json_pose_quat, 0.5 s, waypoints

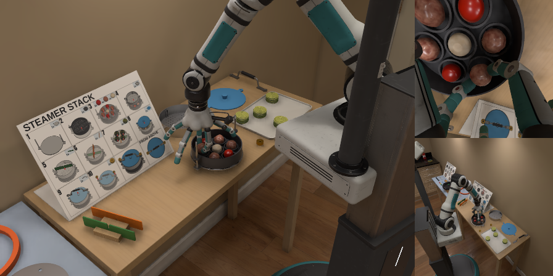R 426 294 937, 0 0 -100, 25 97 0, 158, tips 0 -119 127, 20 -7 148, 69 94 130, -67 93 131, -21 -6 147. Base. Camera -522 874 1763, 68 -44 -58, -55 -83 -2
{"arm": {"position": [0.426, 0.294, 0.937], "rotation": [0.001, -0.126, -0.992, 0.000], "gripper": 0.158, "thumb": [0.000, -0.119, 0.127], "index": [0.020, -0.007, 0.148], "middle": [0.069, 0.094, 0.130], "ring": [-0.067, 0.093, 0.131], "little": [-0.021, -0.006, 0.147]}, "base": [0.000, 0.000, 0.000]}

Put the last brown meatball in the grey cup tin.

{"arm": {"position": [0.427, 0.294, 0.926], "rotation": [0.000, -0.129, -0.992, 0.001], "index": [0.009, -0.006, 0.143], "middle": [0.068, 0.093, 0.130], "ring": [-0.069, 0.094, 0.130], "little": [-0.009, -0.005, 0.142]}}
